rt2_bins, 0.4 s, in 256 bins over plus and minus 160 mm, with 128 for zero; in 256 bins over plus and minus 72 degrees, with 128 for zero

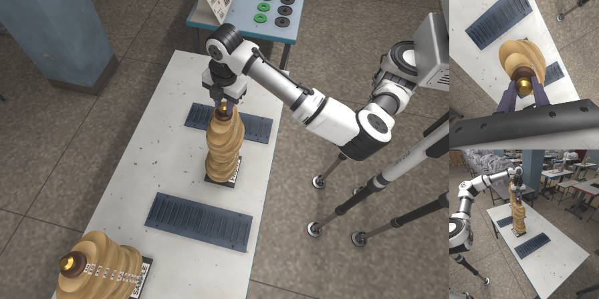R 724 218 433, 0 0 -100, -94 33 0, 29. Base. Camera 605 687 1057, 11 -47 -88, -97 -25 1

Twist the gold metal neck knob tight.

0 128 128 128 129 128 59 255 128 128 128
